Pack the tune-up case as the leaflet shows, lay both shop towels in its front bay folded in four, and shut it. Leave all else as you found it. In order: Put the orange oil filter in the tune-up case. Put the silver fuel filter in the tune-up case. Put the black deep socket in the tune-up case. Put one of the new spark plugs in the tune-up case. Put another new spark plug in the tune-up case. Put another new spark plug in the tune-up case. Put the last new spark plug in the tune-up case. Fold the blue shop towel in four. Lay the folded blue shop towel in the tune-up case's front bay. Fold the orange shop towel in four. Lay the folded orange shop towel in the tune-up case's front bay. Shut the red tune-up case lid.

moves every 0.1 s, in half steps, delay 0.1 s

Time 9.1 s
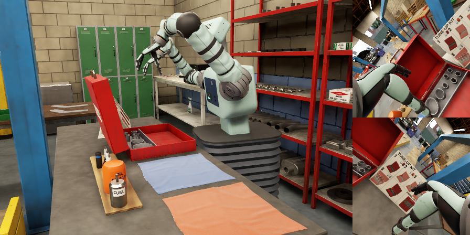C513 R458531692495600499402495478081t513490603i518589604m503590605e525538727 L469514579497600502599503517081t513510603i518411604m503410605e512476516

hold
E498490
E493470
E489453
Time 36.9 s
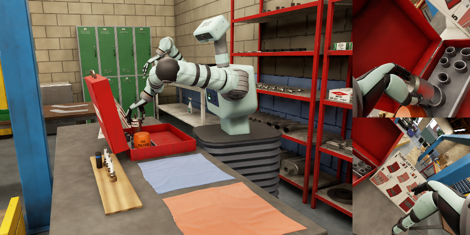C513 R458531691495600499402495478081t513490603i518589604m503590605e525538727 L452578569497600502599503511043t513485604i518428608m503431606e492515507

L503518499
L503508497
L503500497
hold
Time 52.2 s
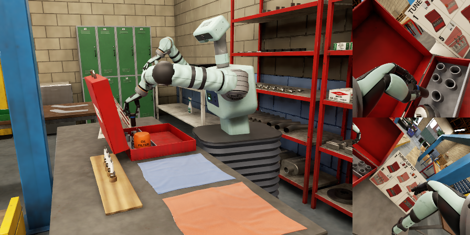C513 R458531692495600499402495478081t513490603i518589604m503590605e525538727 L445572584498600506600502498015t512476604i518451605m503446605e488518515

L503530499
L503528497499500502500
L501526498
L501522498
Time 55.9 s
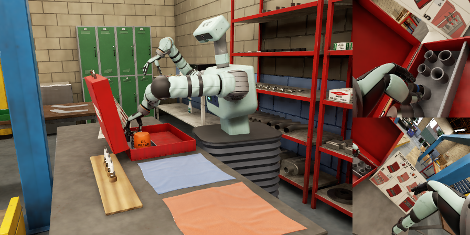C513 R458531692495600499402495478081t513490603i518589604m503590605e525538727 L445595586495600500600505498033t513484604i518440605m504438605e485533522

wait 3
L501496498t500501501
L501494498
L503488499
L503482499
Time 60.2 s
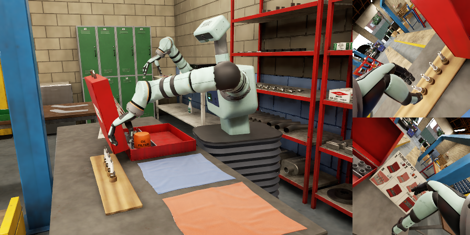C513 R458531691495600499402495478081t513490603i518589604m503590605e525538727 L449576486497600503598502520032t513483604i517438605m504438605e537519465

L463524463
L472528473
L486528486
L497526497e488508504
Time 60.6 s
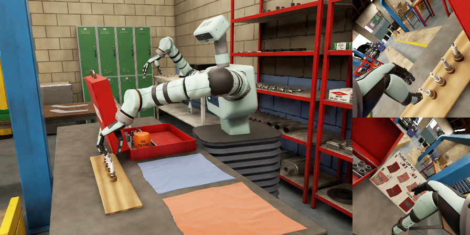C513 R458531691495600499402495478081t513490603i518589604m503590605e525538727 L442582479497600503598502520032t513483604i517438605m504438605e532523466

L502526501
L502526501
L502526501
L502524501
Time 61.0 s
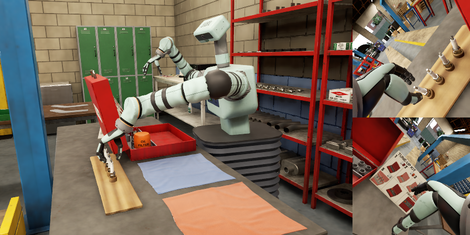C513 R458531691495600499402495478081t513490603i518589604m503590605e525538727 L442588478497600502598503520032t513483604i517438605m504438605e530525467

L503522499
L504516500
L504508502
L502500501
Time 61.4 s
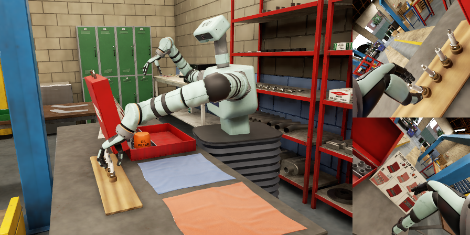C513 R458531691495600499402495478081t513490603i518589604m503590605e525538727 L442593478497600502598503520032t513483604i517438605m504438605e530527467

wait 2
Lt500498500i500502500m500503500
Lt500496500i500505500m500505500
Lm500505500
Lt500496500i500505500m500505500
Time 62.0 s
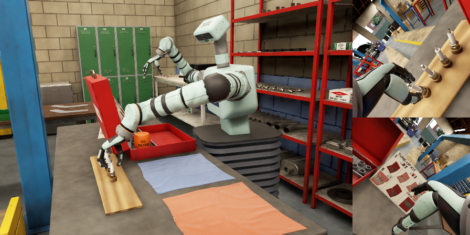C513 R458531691495600499402495478081t513490603i518589604m503590605e525538727 L442593478497600502598503520028t513482604i517440605m504441605e529527467

Lt500497500i500505500m500505500
Lt500497500i500505500m500505500
Lt499497500i500505500m500505500
Lt499497500i500505500m500505500
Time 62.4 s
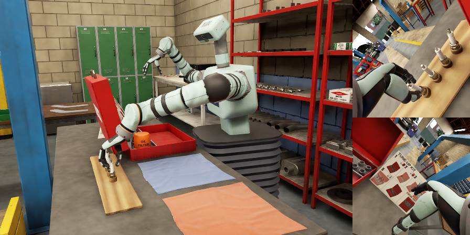C513 R458531691495600499402495478081t513490603i518589604m503590605e525538727 L442593478497600502598503520018t513478604i517446605m504447605e529527467

Lt500497500i500505500m500505500
Lt500496500i500505500m500505500
Lt500496500i500505500m500506500
Lt500496500i500506500m500506500
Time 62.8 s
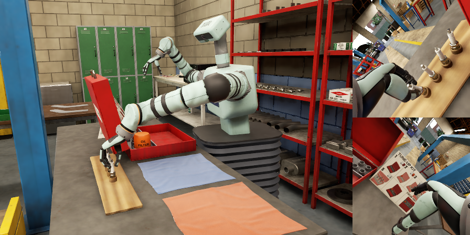C513 R458531691495600499402495478081t513490603i518589604m503590605e525538727 L442593478497600502598503520009t513474604i517452605m504453606e529527467

Lt500499500i500502499m500501499
Lt501494498i500504498m500501498
Lt501489496i500506496m500502497
Li500504497
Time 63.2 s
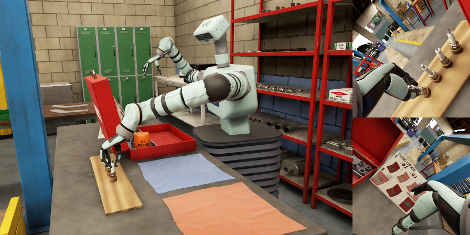C513 R458531691495600499402495478081t513490603i518589604m503590605e525538727 L442593478497600502598503520006t513474605i518456606m504455605e529527467

Lt501492497i500502497m500502499
Lt501494498
Lt500495499i499503499
Li499504499
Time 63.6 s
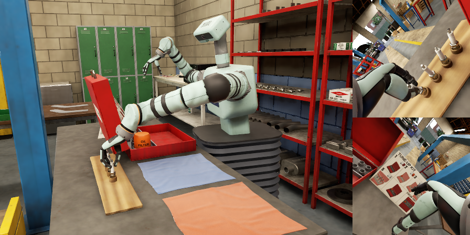C513 R458531691495600499402495478081t513490603i518589604m503590605e525538727 L442593478497600502598503520004t513471603i518455604m503454605e529528467

hold
L502496501
L502488501
L502478501
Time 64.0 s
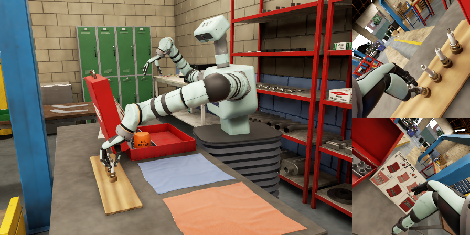C513 R458531691495600499402495478081t513490603i518589604m503590605e525538727 L442593478497600502598503520004t513471604i518456605m503454605e529527467

L503472499
L503466499
L507462505500502500500
L513460510
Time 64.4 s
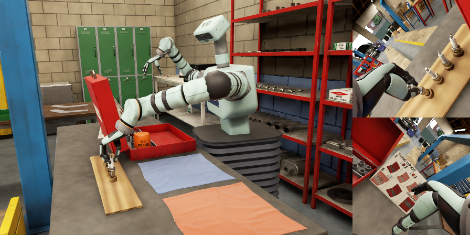C513 R458531691495600499402495478081t513490603i518589604m503590605e525538727 L442588478497600502598503520004t513471604i518456605m503454605e530525467

L524452521500504500500
L536448534500506500500
L544452546500508500500t500493498
L547458554501510498500t500492497i499504498m501504498
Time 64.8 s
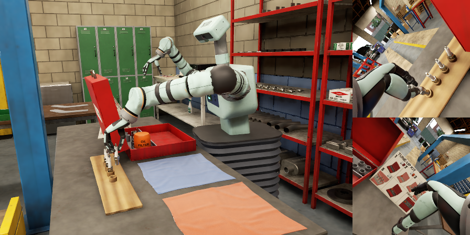C513 R458531691495600499402495478081t513490603i518589604m503590605e525538727 L446578483496600502599503517004t513471604i518456605m503454605e535521466

L544462566501512498500t500491497i499505498
L541468578501512498500m501505498
L537472584503512499500m500505498
L532474589502512501500e484484508
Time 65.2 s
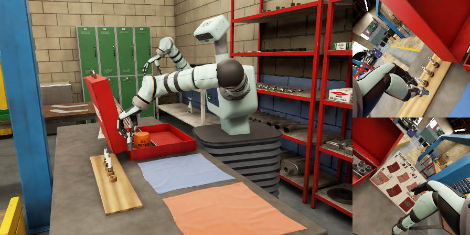C513 R458531691495600499402495478081t513490603i518589604m503590605e525538727 L455570497497600502600503509004t513471604i517456605m504454605e539516465

L528476594500512500500
L523480596501514498500
L515486595501514498500
L504488595500512500500
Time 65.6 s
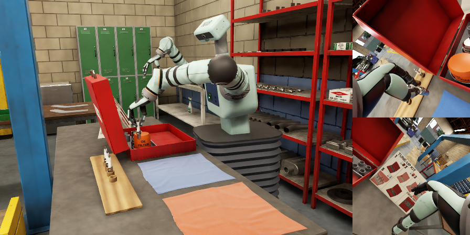C513 R458531691495600499402495478081t513490603i518589604m503590605e525537727 L461566517497600502600503499003t513471604i517456605m503454605e533514468

L493492596502512501500
L483492595503514499500
L477494592501514498500e423494555
L474494593500512500500e426492563
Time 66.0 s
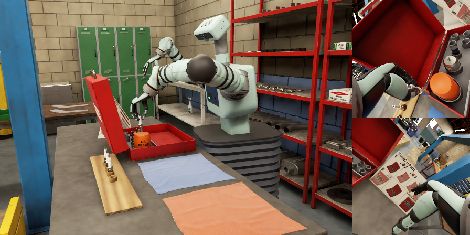C513 R458531691495600499402495478081t513490603i518589604m503590605e525537727 L459564539498600503599503489003t513471604i517456605m503454605e517513476

L473494593501512503500
L469496591501512503500
L468496588502512501500
L467496586502510501500
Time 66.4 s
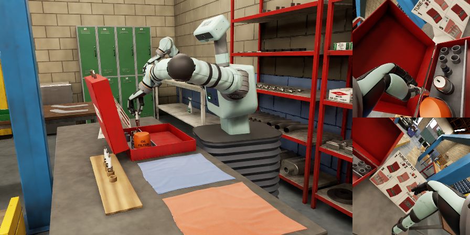C513 R458531692495600499402495478081t513490603i518589604m503590605e525537727 L452564560498600503598502480003t513471604i517456605m503454605e502513492

L464498582501510503500
L460500581501510503500
L457502578501508503500
L455504577503506503500
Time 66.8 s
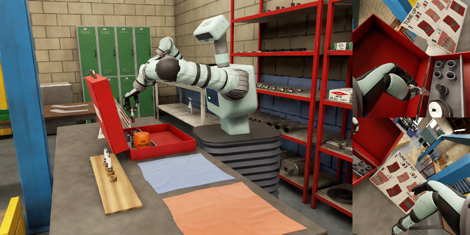C513 R458531692495600499402495478081t513490603i518589604m503590605e525537727 L443564579499600503596502472003t513471604i517456605m503454605e491515509

L458506571503506503500
L462506565
L470510557501502503500
L476514548
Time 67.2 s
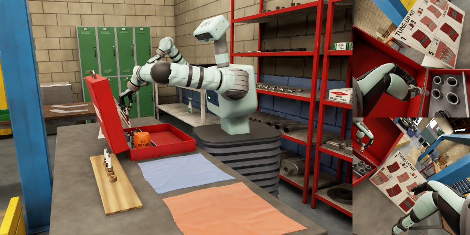C513 R458531692495600499402495478081t513490603i518589604m503590605e525537727 L433566596499600503595502468003t513471604i517456605m503454605e486519526

L477522540
L480530533
L487532521
L494532508
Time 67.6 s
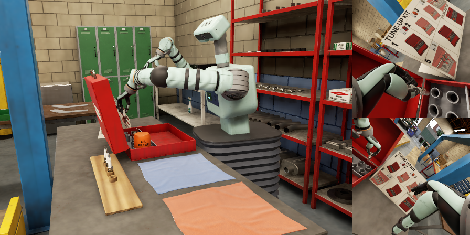C513 R458531692495600499402495478081t513490603i518589604m503590605e525537727 L428572606499600503595502468003t513471604i517456605m503454605e484524538

L498530499
L501528498
L503524499
L503520497
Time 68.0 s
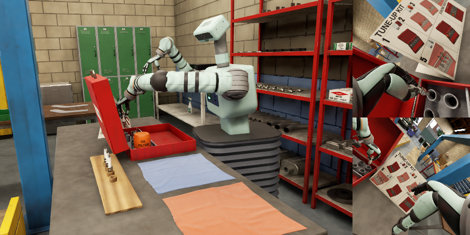C513 R458531691495600499402495478081t513490603i518589604m503590605e525537727 L427579608498600503595503468003t513471604i517456605m503454605e484529540

L503510497
hold
hold
hold
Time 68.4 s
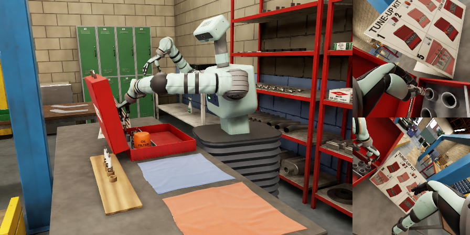C513 R458531692495600499402495478081t513490603i518589604m503590605e525537727 L427582608498600503595503468003t513471604i517456605m503454605e484530540

L502500501496500500500
L504506502491500501500t500491497m501506497
L504510502493500501500
L503512499
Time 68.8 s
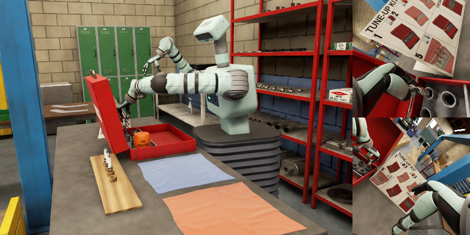C513 R458531692495600499402495478081t513490603i518589604m503590605e525537727 L427584608498600499595502468003t513471604i517456605m503454605e484531542

L503512499
L503514497
L503514497
L503514499
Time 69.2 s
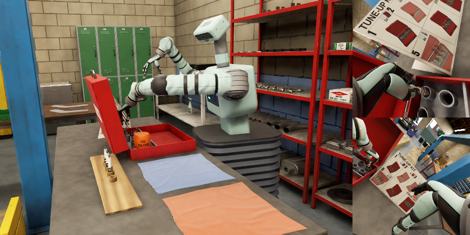C513 R458531691495600499402495478081t513490603i518589604m503590605e525537727 L427587608497600499595502468003t513471604i517456605m504454605e484533543

L503514499
L503514499
L503512499
L503510497e499502508
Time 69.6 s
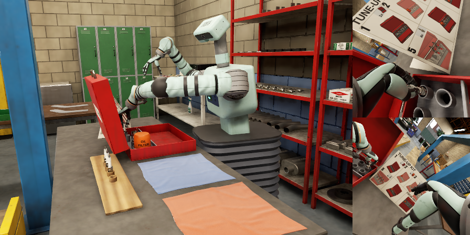C513 R458531692495600499402495478081t513490603i518589604m503590605e525537727 L427591609497600499595502468003t513471604i517456605m504454605e484535543

L503506497
L503500499
L503496499
hold
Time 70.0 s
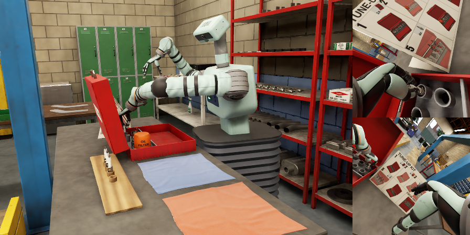C513 R458531692495600499402495478081t513490603i518589604m503590605e525537727 L427593608497600499595502468003t513471604i517456605m504454605e484535544

Lt500493498i500503499m500505498
Lt500498499i500501499m500502499
Lt500501500i500499500m500499500
Lt500501500i500499500
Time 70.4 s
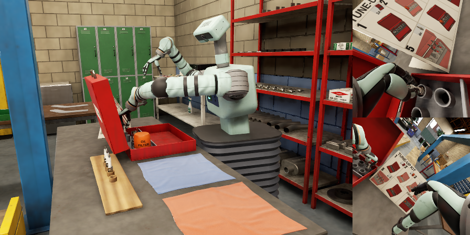C513 R458531692495600499402495478081t513490603i518589604m503590605e525537727 L427593609497600499595502468004t513472604i517455605m503454606e484535544

Lt500502500i500498500m500498500
Lt500502500i500497500m500498500
Lt500506500i500492500m500493499
Lt500511501i500486501m500486500
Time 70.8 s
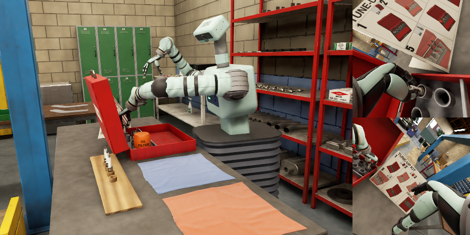C513 R458531692495600499402495478081t513490603i518589604m503590605e525537727 L427593609497600499595502468010t512474604i517453605m503451606e484535544

Lt500509501i500487501m500488500
Lt500504500
Lt500501500
hold
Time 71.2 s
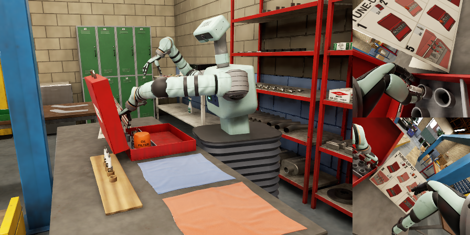C513 R458531692495600499402495478081t513490603i518589604m503590605e525537727 L427593609497600499595502468032t512483604i517439606m503438605e484535544

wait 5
L503490499
L503482499
L503472497
L503466497
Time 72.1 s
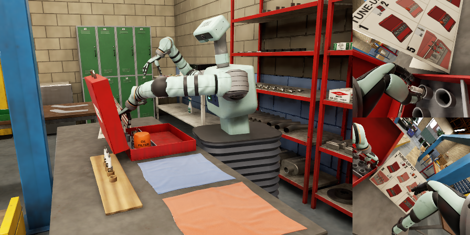C513 R458531692495600499402495478081t513490603i518589604m503590605e525537727 L427591609497600499595502468032t512483605i517439606m503438605e484534544

L503464499
L503466499
L503470497
L503478497
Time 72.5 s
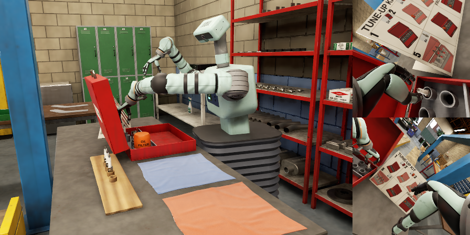C513 R458531692495600499402495478081t513490603i518589604m503590605e525537727 L427584609497600499595502468032t512483605i517439606m503438605e484530543

L503488499
hold
hold
L506490490
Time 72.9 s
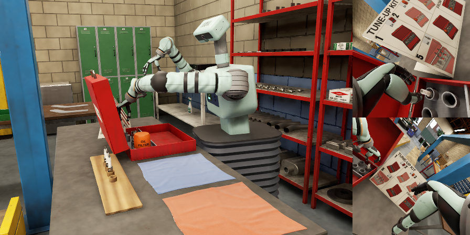C513 R458531692495600499402495478081t513490603i518589604m503590605e525537727 L427582609497600499595502468032t512483605i517439606m503438605e484529543

L509482482502500501500
L514474471504500500500
L520468463507500499500
L524470452
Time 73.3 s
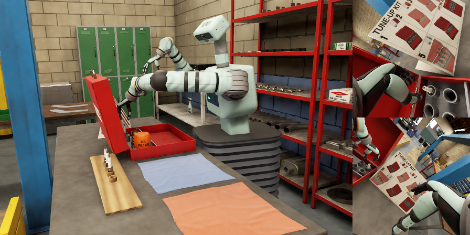C513 R458531692495600499402495478081t513490603i518589604m503590605e525537727 L428579605497600500595503468032t512483605i517439606m503438605e484527537

L531476441503500499500
L537484431503498499500
L543490422501494498500
L547494418499490497500
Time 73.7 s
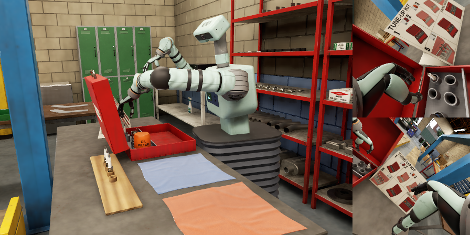C513 R458531692495600499402495478081t513490603i518589604m503590605e525538727 L435574593497600504595504468032t512483605i517439606m503438605e486523522

L550494415499490497500e529478423
L549494412499490497500e535478426
L547496411499488497500
L544496410499488497500
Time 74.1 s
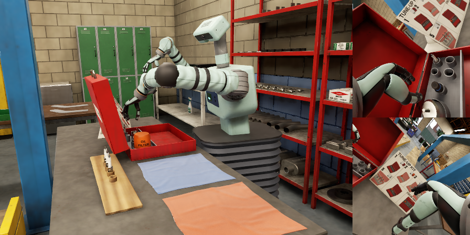C513 R458531691495600499402495478081t513490603i518589604m503590605e525538727 L445574574497600504597504475032t512483605i517439606m503438605e492519504

L542496409499488497500
L539496406501490498500
L535498404500490500500
L533498403498490499500
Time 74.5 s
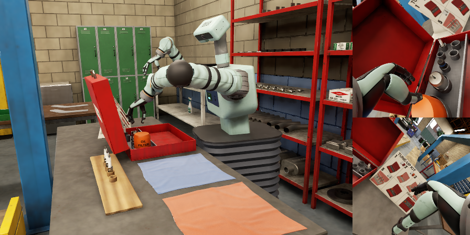C513 R458531692495600499402495478081t513490603i518589604m503590605e525538727 L454573554497600504599504484032t512483605i517439606m503438605e504517487

L533498403499490497500
L529498404499490497500
L524498404498490499500
L513500406498488499500
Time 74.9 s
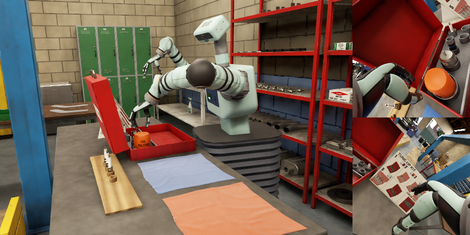C513 R458531691495600499402495478081t513490603i518589604m503590605e525538727 L461573533497600504600503491032t512483605i517439606m503438605e521517473

L499500409498488499500
L481500414500490500500
L466502421500490500500
L453504426500490500500
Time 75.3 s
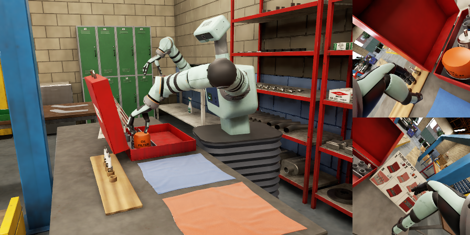C513 R458531691495600499402495478081t513490603i518589604m503590605e525538727 L461574513497600503600503499032t512483605i517439606m503438605e535517466

L448506433500492500500
L448508444e480504507
L448508453497496501500
L449510462
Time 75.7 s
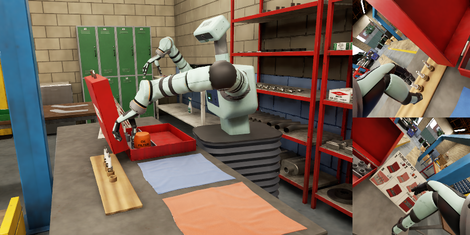C513 R458531691495600499402495478081t513490603i518589604m503590605e525538727 L450576498497600504600502505032t512483605i517439606m503438605e534518467

L452514469499500502500
L460520477
L468524483
L483528493
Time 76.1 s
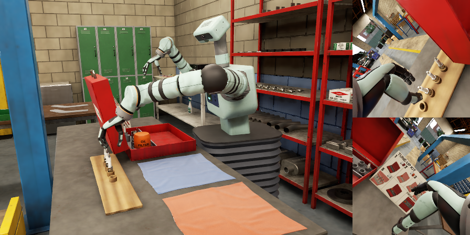C513 R458531691495600499402495478081t513490603i518589604m503590605e525538727 L439580491497600503600503506032t512483605i517439606m503438605e527521469

L496526500
L502526501
L504526502
L502524501
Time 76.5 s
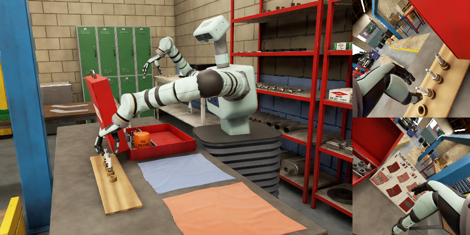C513 R458531691495600499402495478081t513490603i518589604m503590605e525538727 L436586490497600503600503506032t512483605i517439606m503438605e524525470

L502522501
L502520501
L503516499
L503508499
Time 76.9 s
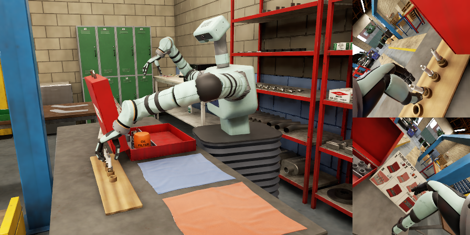C513 R458531691495600499402495478081t513490603i518589604m503590605e525538727 L436592490497600503600503506032t512483605i517439606m503438605e523528470

hold
hold
Lt500496500i500504500m500503500
Lt500494500i500506500m500505500
Lt500494500i500506500m500505500
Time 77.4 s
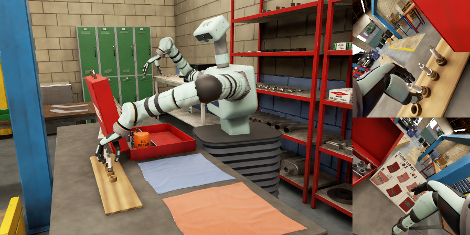C513 R458531691495600499402495478081t513490603i518589604m503590605e525538727 L436593490497600503600503506031t512482605i517439606m503439605e523528470

Lt500495500i500506500m500506500
Lt500496500i500506500m500506500
Lt500496500i500506500m500506500
Lt500495500i500506500m500506500
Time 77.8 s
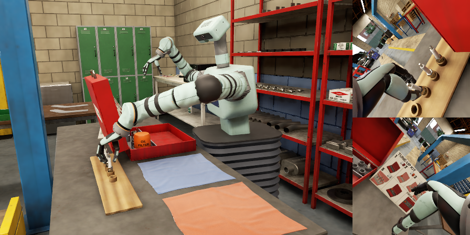C513 R458531691495600499402495478081t513490603i518589604m503590605e525538727 L436593490497600503600503506017t513476605i517447606m503446606e523528470

Lt500495500i500507500m500506500
Lt500495500i500507500m500506500
Li500506500m500506500
Lt500496498i500504498m500502498
